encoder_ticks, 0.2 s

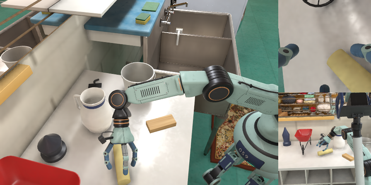R joints 29 53 48 51 79 61, 661 -169 103, 34 63 -70, -11 -71 -70, 86, tips 0 -51 147, 44 26 146, -44 26 146. Torso joints 280. Camera 783 177 832, -36 -63 -69, -86 51 -1
2381,2655,2596,2626,2945,2747,86,0,-51,147,44,26,146,-44,26,146,280

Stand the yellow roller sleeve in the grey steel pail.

2373,2676,2604,2631,2920,2730,87,0,-51,147,45,26,146,-45,26,146,280
